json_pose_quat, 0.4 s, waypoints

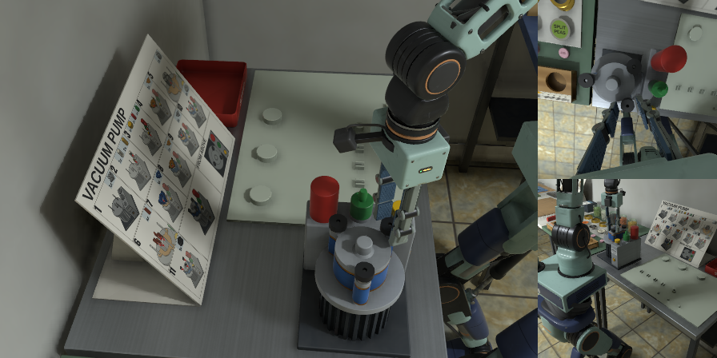R 393 117 209, 0 0 -100, 23 -97 0, 39. Base. Camera 602 641 873, -4 -68 -73, -100 9 -2
{"arm": {"position": [0.393, 0.117, 0.209], "rotation": [0.002, 0.993, 0.116, 0.000], "gripper": 0.039}, "base": [0.000, 0.000, 0.000]}

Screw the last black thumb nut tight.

{"arm": {"rotation": [0.001, 0.932, 0.361, 0.001]}}
